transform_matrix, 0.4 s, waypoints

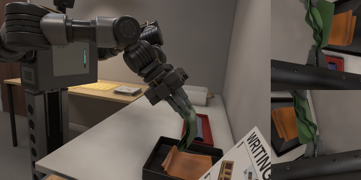R 761 -82 990, 62 28 -73, 72 16 67, 5. L 730 23 986, 69 -8 -72, -71 10 -69, 4. Base. Camera 919 -576 1161, -55 81 -22, 82 57 5
right matrix: -0.305 0.721 0.622 0.761 0.947 0.159 0.279 -0.082 0.102 0.674 -0.731 0.990; gripper: 0.005
left matrix: -0.128 -0.712 0.690 0.730 -0.992 0.103 -0.077 0.023 -0.017 -0.694 -0.720 0.986; gripper: 0.004
base: 0.000 0.000 0.000

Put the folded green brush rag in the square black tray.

right matrix: -0.310 0.660 0.685 0.817 0.947 0.146 0.287 -0.065 0.089 0.737 -0.670 0.972; gripper: 0.002
left matrix: -0.126 -0.646 0.753 0.780 -0.991 0.115 -0.067 0.039 -0.044 -0.755 -0.655 0.970; gripper: 0.000
